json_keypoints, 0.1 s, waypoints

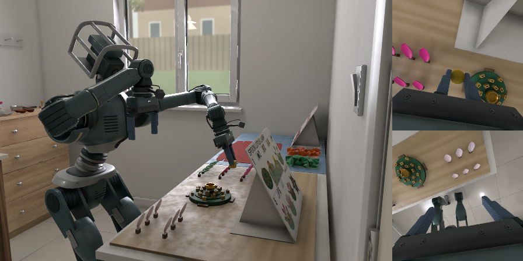R 377 -178 295, 0 0 -100, 0 -100 0, 110. L 531 210 128, 34 5 -94, 15 -99 0, 29. Base. Camera 1065 -1068 496, -48 86 -17, 88 48 0
{"right": {"points": [376.7, -177.6, 415.4, 376.7, -112.7, 295.4, 376.6, -242.7, 295.4]}, "left": {"points": [490.2, 203.9, 240.9, 535.2, 186.0, 128.4, 527.6, 234.6, 128.4]}, "base": [0.0, 0.0, 0.000]}

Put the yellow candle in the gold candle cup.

{"right": {"points": [376.7, -177.7, 415.3, 376.7, -112.7, 295.3, 376.7, -242.7, 295.3]}, "left": {"points": [465.5, 99.4, 239.6, 509.0, 81.5, 127.0, 504.4, 125.6, 126.9]}, "base": [-1.0, 0.0, 0.000]}
